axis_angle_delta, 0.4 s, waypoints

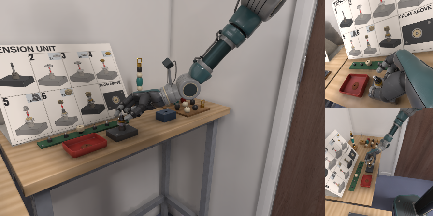R 486 -202 918, 16 86 -49, 98 -19 -1, 22, tips 15 21 125, 15 72 125, 7 43 74, -9 40 66, -22 39 60. Base. Camera 26 254 1154, 54 -78 -31, -82 -57 2

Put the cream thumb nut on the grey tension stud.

position: 0.8 0.6 2.5; rotation: -0.99 0.17 0.00 8.5; thumb: 0.0 0.0 0.0; index: -0.1 -0.1 0.0; middle: 0.0 0.0 0.0; ring: 0.0 0.0 0.0; little: 0.0 0.0 0.0
base: 0.0 0.0 0.0
